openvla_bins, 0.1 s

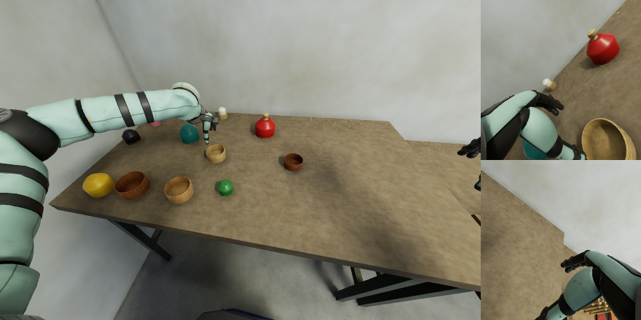R 434 13 297, 4 71 70, 56 -60 58, 81, tips 13 -10 103, 18 89 104, 3 89 105. L -114 -96 601, 3 69 72, -13 72 -68, 68, tips 13 1 105, 20 -80 106, 5 -80 106. Base. Head 12 32. Camera 436, -4 -72 -70

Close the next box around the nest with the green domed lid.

128 128 128 128 128 128 255 128 128 128 128 128 128 128 128 128 134 140 114 128 128 129 228 128 128 128 128 128 128 128 128 128 128 128 128 128 128
